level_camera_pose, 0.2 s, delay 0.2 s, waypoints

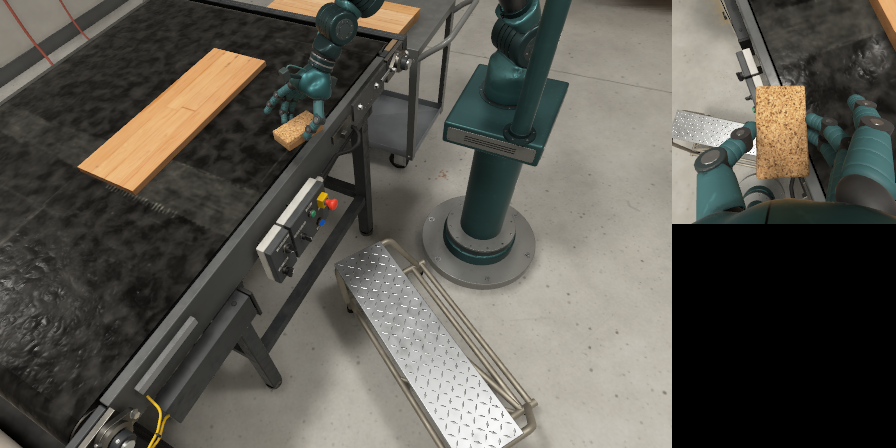R -165 728 867, -47 81 -35, -65 -5 75, 56, tips 0 -41 144, 35 79 144, 12 33 146, -12 33 146, -35 79 144. Camera 1715, -8 79 60, 100 10 0
R459682467453581465435495575056t500500500i500500500m500500500r500500500l500500500

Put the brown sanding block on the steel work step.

R480684453454582464433495574041t500531492m500473493r500474493
